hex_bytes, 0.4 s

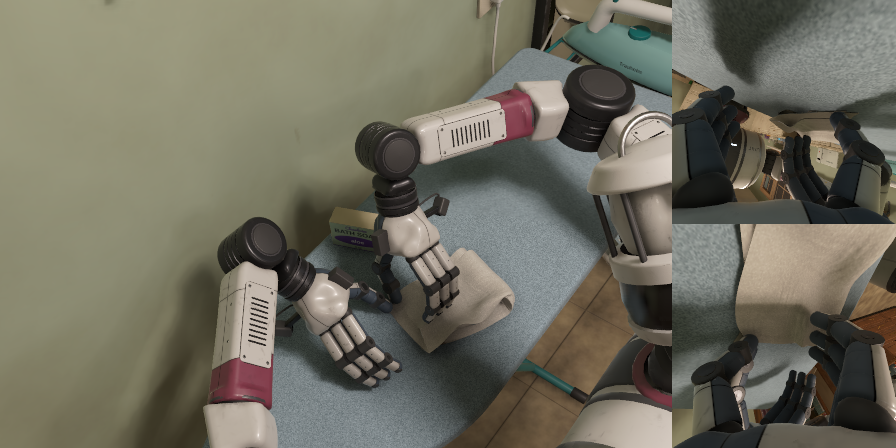R 18 878 593, 11 89 -45, 75 -37 -55, 60, tips 0 -40 145, 23 38 147, 0 38 146, -23 38 146. L -35 886 538, 68 70 -19, 6 21 98, 110, tips 0 65 145, 23 -63 147, 0 -63 147, -23 -63 147. Camera 1796, -9 76 65, 99 11 0

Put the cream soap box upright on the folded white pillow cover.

8428A46BE80080080085D80080E7F9800800800800800800800800800800800800800800800203800800800800800800800800800800800800
